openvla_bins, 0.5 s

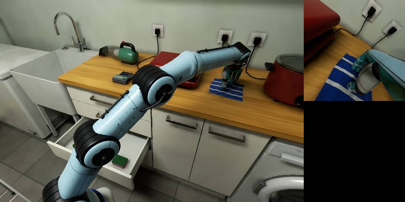R 416 -95 907, 2 79 62, 48 -55 68, 44, tips 18 25 148, 25 86 149, 5 87 149, -15 87 145, -33 89 130. Camera 1000, -2 -78 -62

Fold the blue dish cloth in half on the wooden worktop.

128 129 129 128 128 128 98 128 129 128 128 129 129 128 128 128 128 128 128 128 128 128
